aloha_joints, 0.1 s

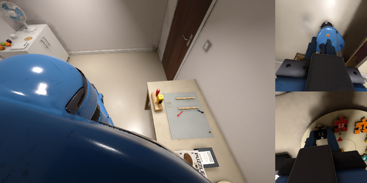R joints 73 27 47 0 -74 -17, 224 -683 49, 0 0 -100, -82 -57 0, 31. L joints 61 -8 121 0 -113 -22, 219 473 204, 0 0 -100, 64 -77 0, 26. Torso joints 837. Base. Camera 87 38 948, 45 27 -85, 52 -86 0
[1.072, -0.145, 2.121, 0.001, -1.975, -0.376, 0.28, 1.271, 0.468, 0.822, -0.001, -1.293, -0.304, 0.33, 0.837, 0.000, 0.000, 0.000]

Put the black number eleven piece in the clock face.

[1.065, -0.149, 2.130, -0.001, -1.979, -0.370, 0.28, 1.271, 0.488, 0.759, -0.002, -1.249, -0.304, 0.23, 0.837, 0.000, 0.000, 0.000]
